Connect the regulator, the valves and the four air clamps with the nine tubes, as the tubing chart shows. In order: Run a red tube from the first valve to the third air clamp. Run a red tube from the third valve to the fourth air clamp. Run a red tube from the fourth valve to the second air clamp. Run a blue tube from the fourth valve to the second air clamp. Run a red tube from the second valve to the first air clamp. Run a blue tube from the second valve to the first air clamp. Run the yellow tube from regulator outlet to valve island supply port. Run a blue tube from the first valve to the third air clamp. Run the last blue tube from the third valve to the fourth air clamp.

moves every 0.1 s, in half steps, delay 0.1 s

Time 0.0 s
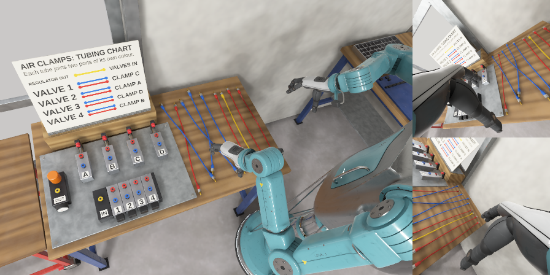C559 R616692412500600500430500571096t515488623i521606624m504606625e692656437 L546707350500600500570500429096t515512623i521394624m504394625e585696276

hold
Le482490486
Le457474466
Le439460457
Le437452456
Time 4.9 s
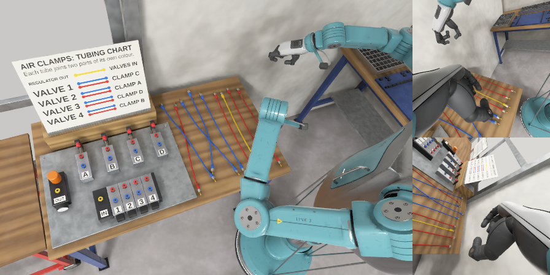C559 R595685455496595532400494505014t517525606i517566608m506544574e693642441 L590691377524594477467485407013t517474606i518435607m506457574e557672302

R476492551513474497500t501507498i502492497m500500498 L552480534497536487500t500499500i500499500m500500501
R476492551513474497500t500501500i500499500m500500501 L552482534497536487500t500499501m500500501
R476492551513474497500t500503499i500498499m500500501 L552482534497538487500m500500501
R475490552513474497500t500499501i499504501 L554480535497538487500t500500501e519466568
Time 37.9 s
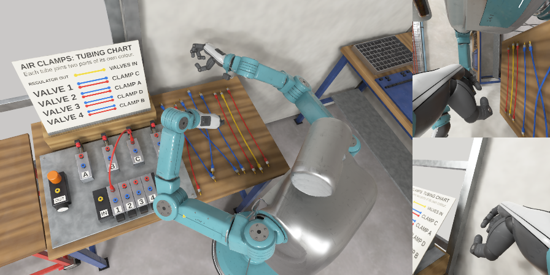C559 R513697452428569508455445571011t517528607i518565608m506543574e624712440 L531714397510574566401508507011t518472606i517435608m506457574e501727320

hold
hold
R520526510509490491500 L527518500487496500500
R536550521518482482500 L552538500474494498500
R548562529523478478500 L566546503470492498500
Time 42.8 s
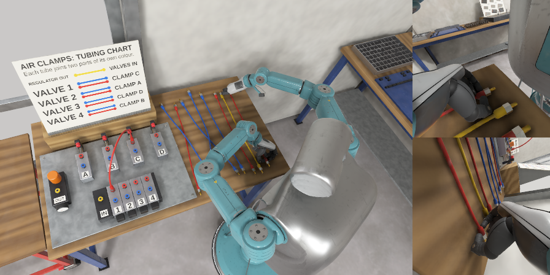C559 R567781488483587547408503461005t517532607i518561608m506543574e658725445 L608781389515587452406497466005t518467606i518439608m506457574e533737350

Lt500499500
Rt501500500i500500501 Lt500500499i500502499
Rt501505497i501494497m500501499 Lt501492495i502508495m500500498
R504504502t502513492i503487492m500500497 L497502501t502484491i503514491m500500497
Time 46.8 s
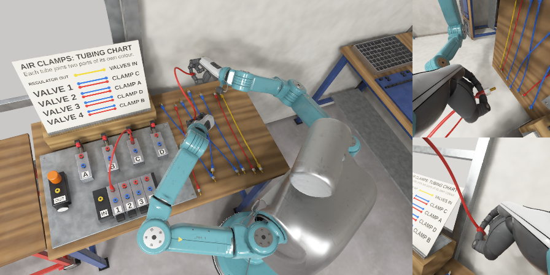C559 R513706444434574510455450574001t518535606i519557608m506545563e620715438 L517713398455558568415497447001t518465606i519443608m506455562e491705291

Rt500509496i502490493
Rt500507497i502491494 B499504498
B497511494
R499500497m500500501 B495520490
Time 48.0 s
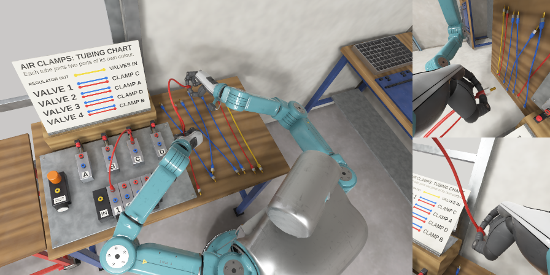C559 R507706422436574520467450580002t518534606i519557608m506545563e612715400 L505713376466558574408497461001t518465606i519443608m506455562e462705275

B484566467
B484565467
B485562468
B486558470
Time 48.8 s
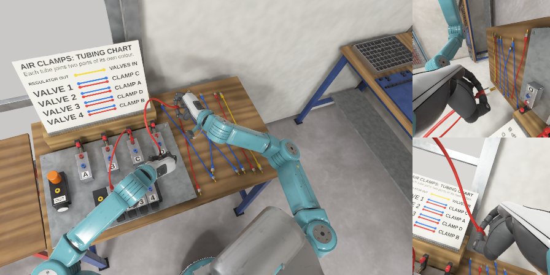C559 R498706401441574531481450584002t518534606i519557607m506545563e597715360 L487713355480558579403497477001t518465606i519443608m506455562e427705263

B493525487
B496516491
B498508496
hold
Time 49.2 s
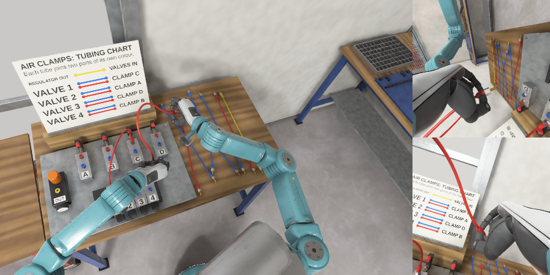C559 R496706397442574533485450585002t518534606i519557607m506545563e594715353 L484713352483558579402497480001t518465606i519443608m506455562e421705262

hold
hold
hold
hold
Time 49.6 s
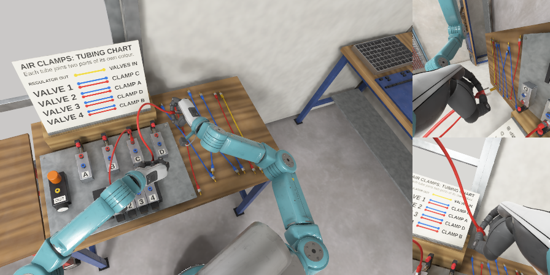C559 R496706397442574533485450585002t518534606i519557607m506545563e594715353 L484713352482558579402497480001t518465606i519443608m506455562e422705262

R494516504495510511500 L490510497502500501500
R488530505489518521500 L482522495506498501500
R485540508487522525500i502490493 L476530494509498500500
R485538508489524526500t500507498i502491494 L476528494507498499500
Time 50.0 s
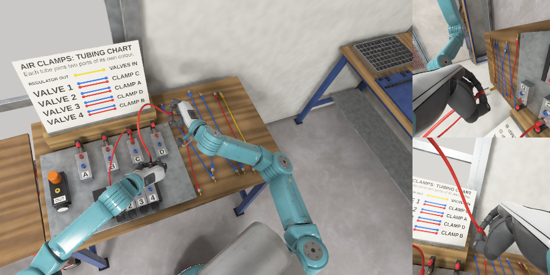C559 R494711398437569535499455589002t518534606i518557607m506545563e591721352 L481717351482555581402498479001t518465606i519443608m506455562e420708258

R486538506489524526500 L478526495506498501500
R485538508487522525500 L479526493506498501500
R485540508487522525500 L479528493506498501500
R485538508487524525500e471528483 L478528495508498502500
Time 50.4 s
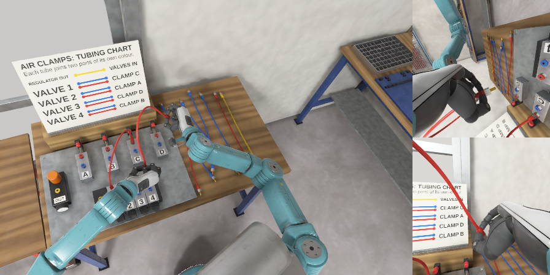C559 R490719400431560540522465591002t517534606i519557607m506545563e585729349 L476723350480551583403499478001t518465606i519443608m506455562e418711252

R485538508487524525500 L478528495508498502500
R485538508489522526500 L476528494506498501500
R484540505489522526500 L476528494506498501500
R484538505487524525500 L478526495506498501500
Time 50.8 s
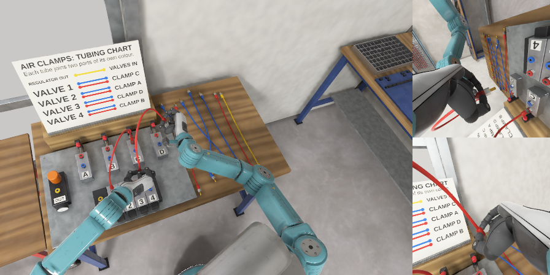C559 R487727402428551547542479588002t517534607i519557607m506545563e578735344 L471728349478547586403499476001t518465606i519443608m506455562e417714246

R484538505488524523500 L479526493508498502500
R483540507488522523500 L478530495509500500500
R482546509489520521500e472508481 L480538499507500499500
R481554511491516518500e478496491 L482548504504498500500
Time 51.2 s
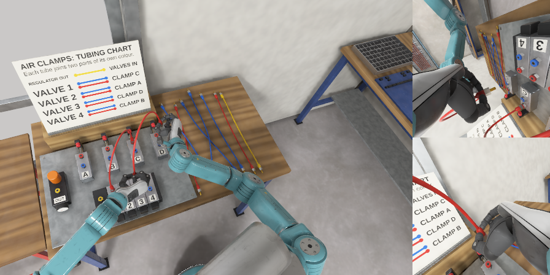C559 R483736403428543554558496581002t517534607i519557607m506545563e570738339 L466735348478542588403500476001t518465606i519443608m506455562e417717240

R482566513e486490497 L486562515
R481576515498502504500e488490498 L491574522
R481576515t501509496i501490493e484490496 L494578524
R483568511t502511495i502488492e479490493 L496568521
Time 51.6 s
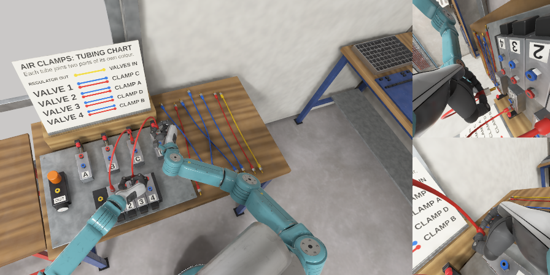C559 R479752407428541556561500579002t517534606i518557607m506545563e567736338 L464751353477541588403500475001t518465606i519443608m506455562e418723242

R492540507t502513494i503487491e487492495 L496540512
Rt502515493i503485490 L499514502
R500502500i503486490
Rt501510496i502489493m500500499 L500500500
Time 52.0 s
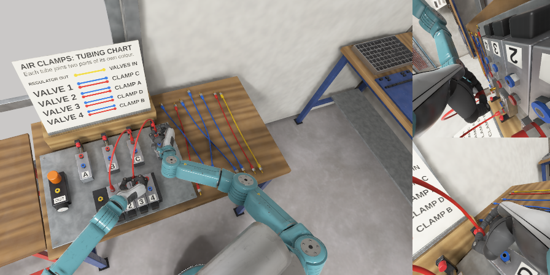C559 R478756407428541556561500579002t518534606i519557608m506545563e565735338 L464755354477541588403500475001t518465606i519443608m506455562e419726243

R500500500t500507497i501491494
Rt501507497
R504502502506502505500 L502502501499500497500
R504506502511500510500e505506503 L502504501
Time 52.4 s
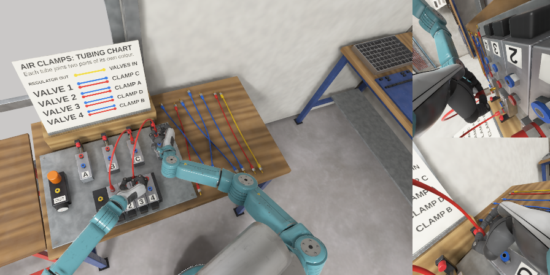C559 R478756408427537557562500579002t518534606i518557607m506545562e565736338 L464755354477541588403501475001t518465606i519443608m506455562e419726243

R504510502514500512500 L502506501500500496500
R501508503512500511500e504504500 L504506502498500495500
R500512500507500508500e501504498 L502508501
R502510501 L500510500
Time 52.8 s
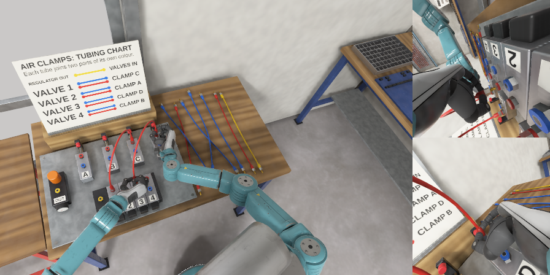C559 R478758408425528560562498579002t518534606i518557607m506545562e566737338 L464757354478543588403503475001t518465606i519443608m506455562e419726243

R502512501 L500512500
R500512500 L500512500
L500510500
R498508499t500510496i502489493m500500501 Lt502490496i501510494m500500501
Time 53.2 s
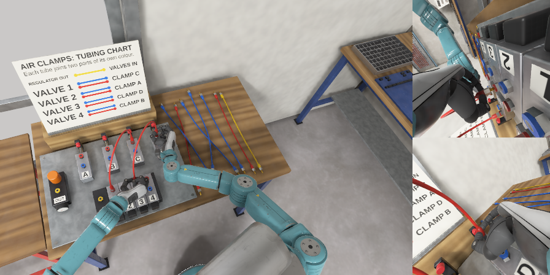C559 R479759408425528560562498579002t519534606i519557607m506545562e566738337 L464758354478542588403503475001t517465606i519443608m506455562e419727243

Rt500512495i503488492 Lt503488494i502512492
Rt500514493i503486490 Lt503486493i503514491
Rt501515492i504484489 Lt503484492i503515490
Rt501518490i504482486 Lt503481490i504517488
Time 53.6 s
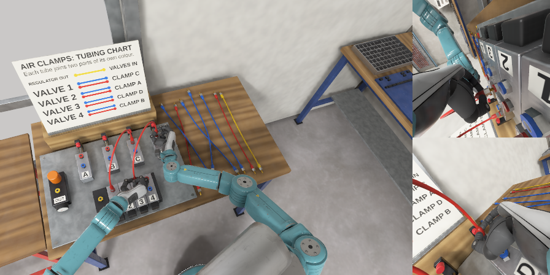C559 R479759408425528560562498579002t519534606i519557607m506545563e565738337 L464758354478542588403503475001t517465606i519443608m506455563e419728243

R498508499 L498506499t503480489i504518487
R498510499 L496510498
R499512497 L496514498t504481489
R500514500 L497516501
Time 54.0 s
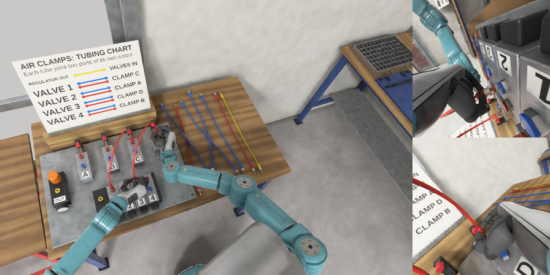C559 R479760408425528560562498579001t519535606i519557607m506545563e565738337 L464759354479542588403503475001t517465606i519443608m506455563e419728243

R500516500 L497514501
R500518500 L498516499
R500520500 L496520500
R500524500 L496522500
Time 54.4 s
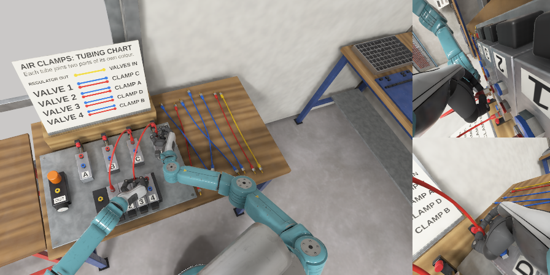C559 R478760408425527560562498579001t519535606i519557607m506545563e565738336 L464760354479542588403503475001t517465606i519443608m506455563e419728243

R500526500 L496524500
R500526500 L496526500
hold
hold
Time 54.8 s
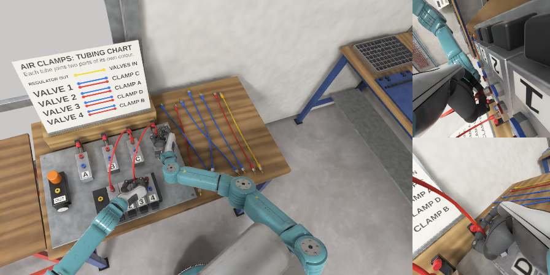C559 R478762408425527560562498579001t519535606i519557607m506545563e564739336 L464761354479542588403503475001t517465606i519443608m506455563e420729243

R500514500 L497512501
R500508500 L497506501
R500502500 L498502499
R501496498 L498496499
hold
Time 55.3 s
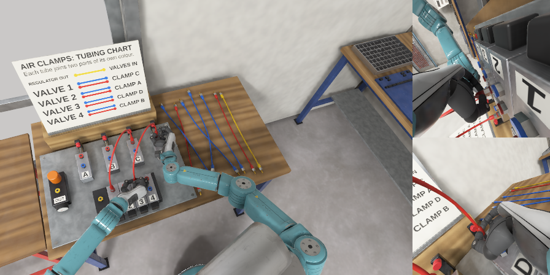C559 R478762408425528560562498579001t519535606i519557607m506545563e565739336 L464761354479543588403503475001t517465606i519443608m506455563e419728243

L500496500t504483490i504517488
Rt501515492i504483487 Lt503482490i504518488
Rt501516492i504482487 Lt503481489i504519487
Rt501517492i504482486
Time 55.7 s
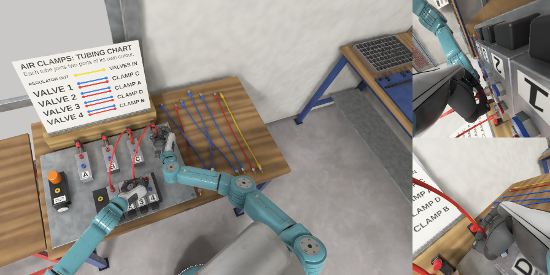C559 R478761408425528560562498579001t518535606i518557608m506545563e565739336 L464761354478543588403503475001t518465606i519443608m506455563e419728243

R500500500t501509496i502490493 L500500500t501490495i502510494
R500504500t501500500i501500500 L500502500t500500499i500501500
R500506500t500499500i500501500 L499504502t500501500i500499500
Rt500498500i500502500 Lt500502500i500498500
Rt500497501 L499504502t500502500i500498499
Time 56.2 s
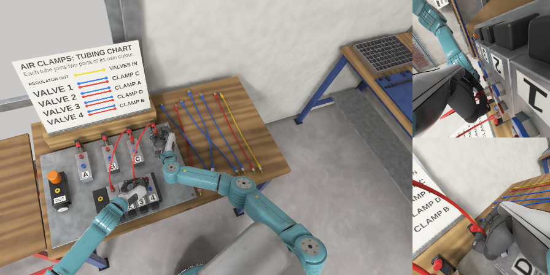C559 R478761408425528560562498579003t518534606i519559608m506545563e565739336 L464761354478542588403503475003t518466606i518442608m506455563e419729243

Rt500497500i500502500 Lt500503500i500498499
Rt500497500i500502500 Lt500504501i499497499
Lt500503500i499498500
R504488497t499500500i500502500m500499505 L501490494t500499500i499498500m500501502
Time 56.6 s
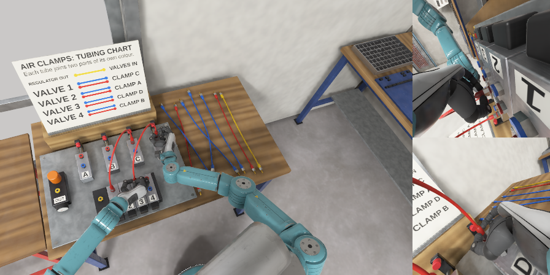C559 R478762408425528560562498579008t518530606i518561608m506545563e565739336 L464761354478543588403503475009t518470606i518438607m506455563e419729243

R509470491m500499506e520504510 L505470487t500499500m500502506
R520448483i499501500m500500506e535510516 L507448477m500502507
R530432477i499501500m500500506e545508521 L509432464m500501507
R537428472501498498500t500498500i499503500m500500505e552500527 L510422458t500503500i500497500m500500506
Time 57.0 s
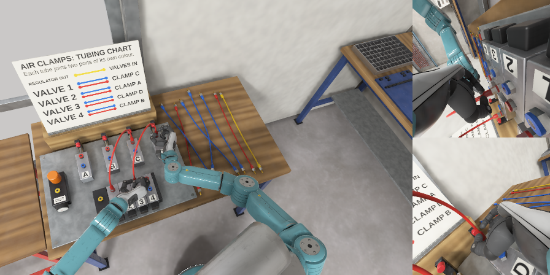C559 R482752405425528560562498579008t517531606i518563608m506545569e572740339 L465751349478542588403503475007t518469606i518437607m506457569e418724239

R539432468502494496500m500500502e555494528 L513420462498500499500
R533450474505486496500m500500502e559494526 L513430484496498500500
R523478487506474492500e562494523 L509450514494496499500m500500501
R512498495507466490500e564492520 L507464535493496496500m500500501
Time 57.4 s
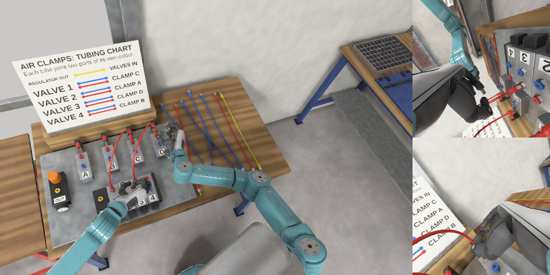C559 R489742399420530553553494584011t517529606i517565608m506544573e584739345 L467737345477545586404503473011t518472606i518434607m506457573e417718239

R508504497510464489500m500499501e562490519 L506470541493496496500
R509504496510464489500 L506472541494496499500
R511506497508464488500 L503472542494496499500
R511506497508462488500 L505470543493496496500
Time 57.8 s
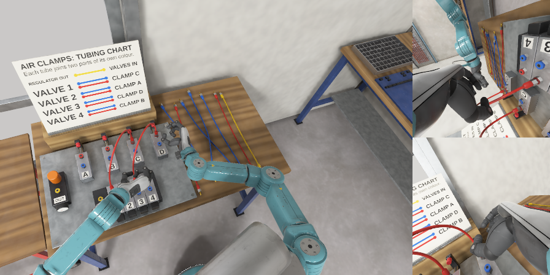C559 R490743398412534533529484594011t518529606i517565608m506543574e596737348 L468731354476550583405503470011t518472606i518434607m506457574e418717249

R509508496510462489500 L505470543493496496500
R508508497510464489500 L506470541495494497500
R508508497508464488500e537466512 L506472541494494499500
R508506497508464488500e532458512 L505472543494496499500
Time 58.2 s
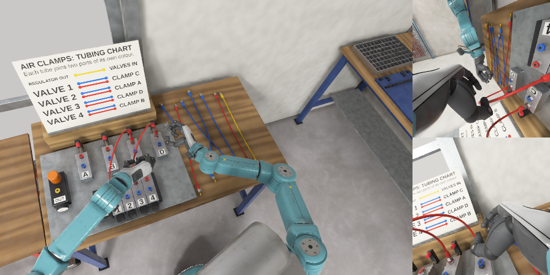C559 R492745396409540511501476597011t518529606i517565608m506543574e605732350 L470725363474554580406503467011t518472606i518434607m506457574e421714260

R509506496508464488500 L505470543493496496500
R508508497508464488500 L504470540493496496500
R506508496508462488500 L504472540494496499500
R506506496508462488500 L505472543494494499500
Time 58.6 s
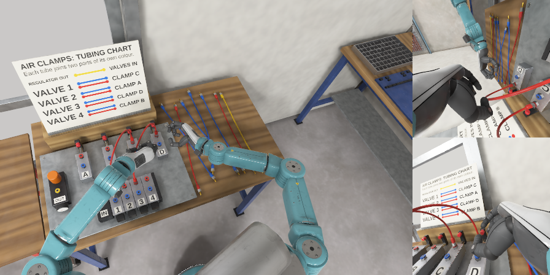C559 R493747394413547490473471592011t518529606i517565608m506543574e609723352 L470719372473559576407503464011t518472606i518434607m506457574e426710270

R507506495510464489500 L505470543495494497500
R505506494510464489500 L506470541495496497500
R505506494508464488500 L506470541495496497500
R506506496509464487500 L505470543493496496500
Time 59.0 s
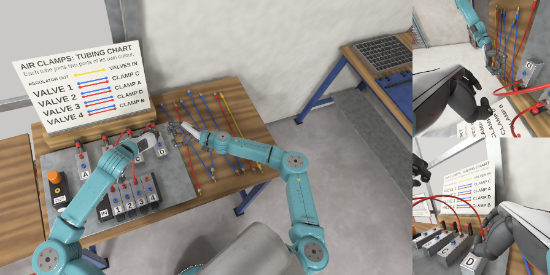C559 R495748393422555471448468579011t518529606i517565608m506543574e606713354 L472713381471563572408503461011t518472606i518434607m506457574e432706279

R505506496509464487500 L505472543492496498500e534466538
R505506496507472490500 L503476533496496500500
R502502496503486495500
L501496503
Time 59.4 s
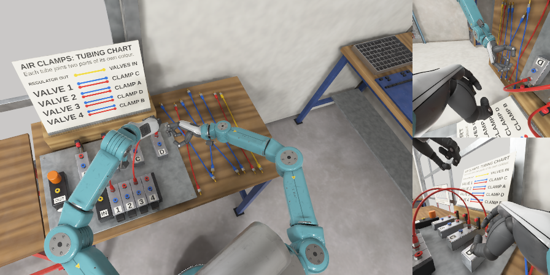C559 R497749391433562460432469566011t518529606i517565608m506543574e600709354 L472708387470566569409502459011t518472606i518434607m506457574e437701285

hold
hold
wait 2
B502498499
B508492496
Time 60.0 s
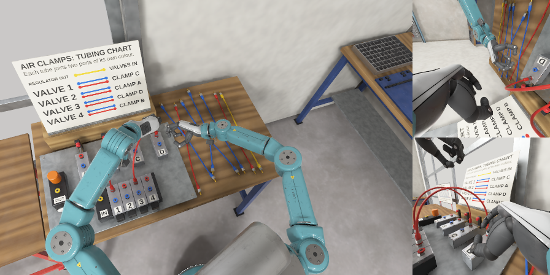C559 R496749391433562460432469566011t518529606i517565608m506543574e600709355 L472708387470566569409503458011t518472606i518434607m506457574e437701286

B516484491
B524476486
B531468482
B536462479
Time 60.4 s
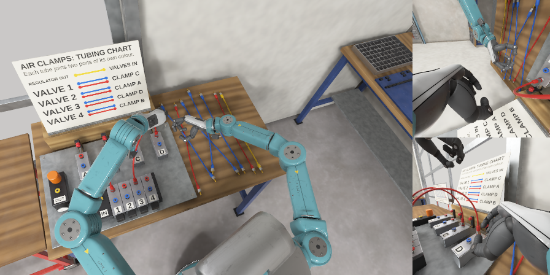C559 R506749404431562462434469569011t518529606i517565608m506543574e611709365 L482708400473566570408503461011t518472606i518434607m506457574e445701303

B540458476
R502502501 B543456474
B544454473
B544454474
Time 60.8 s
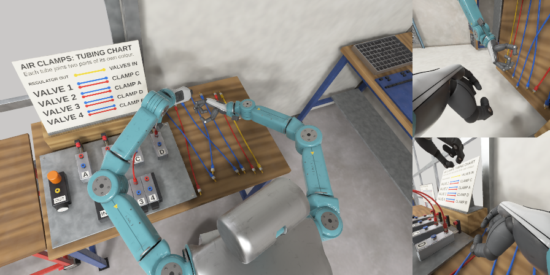C559 R530749431429562467439469573011t518529606i517565608m506543574e632709385 L505708429478566572405503469011t518472606i518434607m506457574e462701336

B542456475
B539460477
B534465480
B529471483
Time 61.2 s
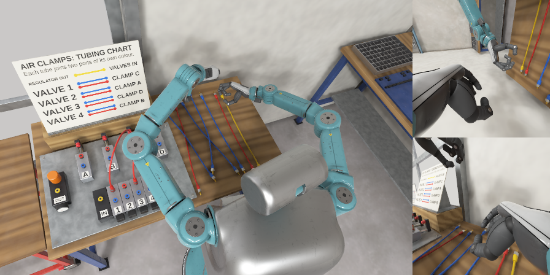C559 R558750459426562473446469578011t518529606i517565608m506543574e653709402 L534708459484566573403502476011t518472606i518434607m506457574e480701365

B522479487
B514487492
B505494497
hold
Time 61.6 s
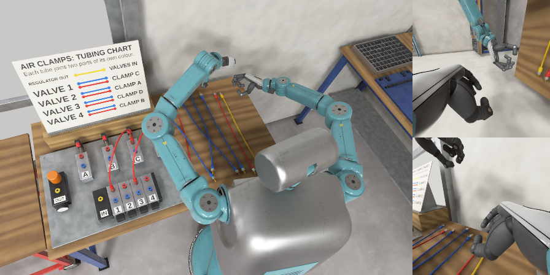C559 R568750467425562475448469580011t518529606i517565608m506543574e661709409 L544708469486566574402502479011t518472606i518434607m506457574e487701376

hold
hold
hold
hold
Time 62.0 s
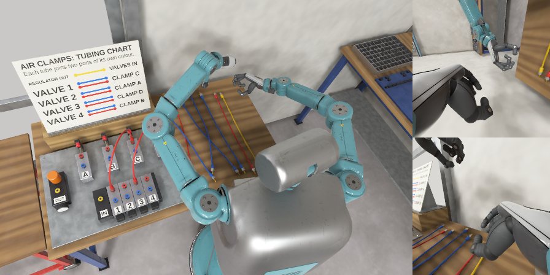C559 R568750467426562475448469579011t518529606i517565608m506543574e661709408 L543708468486566574402502479011t518472606i518434607m506457574e487701376

hold
hold
hold
R507508470503486495500 L504524502496498500500
R514516438505472489500 L506548505494496499500
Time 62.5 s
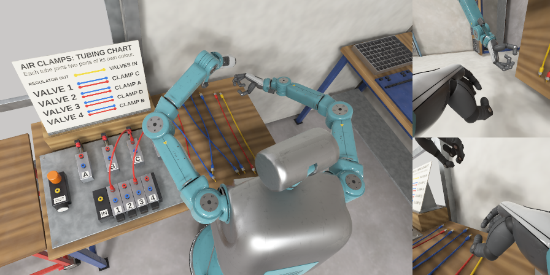C559 R568750464427563473444469577011t518529606i517565608m506543574e662708408 L543710468485567573402502478011t518472606i518434607m506457574e487701376

R516520425506464488500 L508560506492494498500
R517520423506464488500 L509558505491494500500
R516518425506464488500 L508558506491496500500
R517520423505464487500 L510558507490496497500
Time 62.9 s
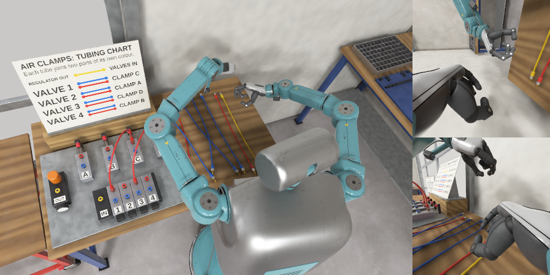C559 R573755446444572458422472556011t518529606i517565608m506543574e666705407 L545724469483572567403501474011t518472606i518434607m506457574e489706377

R514520424505464487500 L508558506490494497500
R515520422506464488500 L507560504491494500500
R515520422506464488500 L509558505491494500500
R514520424505464487500 L508558506492494498500e512516506
